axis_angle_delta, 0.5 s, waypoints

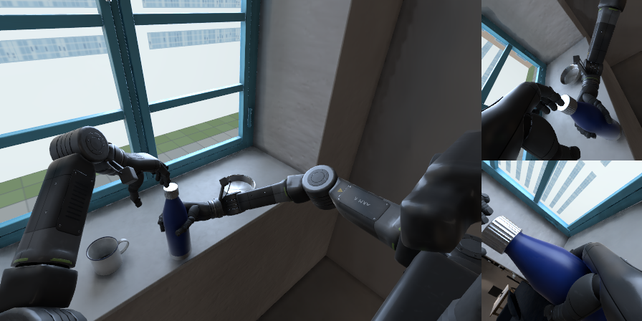R 598 47 158, -33 94 -1, 94 33 -1, 49, tips 15 7 125, 21 74 125, 5 68 125, -12 73 122, -29 95 107. L 591 78 307, 11 -8 -99, -25 96 -11, 70, tips 15 -4 124, 21 -89 126, 4 -89 125, -12 -90 122, -28 -92 108. Camera 62 248 726, 63 -56 -53, -65 -76 2

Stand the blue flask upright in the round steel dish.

right position: 6.9 -16.8 4.0; rotation: 0.01 -0.02 -1.00 24.3; gripper: 3.4; thumb: 0.1 2.5 -0.1; index: 0.0 -1.4 -0.2; middle: 0.0 -0.5 -0.2; ring: 0.0 -0.7 -0.2; little: 0.1 -0.3 0.1
left position: -1.9 6.0 0.2; rotation: -0.38 -0.35 0.85 33.9; gripper: 7.0; thumb: 0.0 0.0 0.0; index: 0.0 0.0 0.0; middle: 0.0 0.0 0.0; ring: 0.0 0.0 0.0; little: 0.0 0.0 0.0
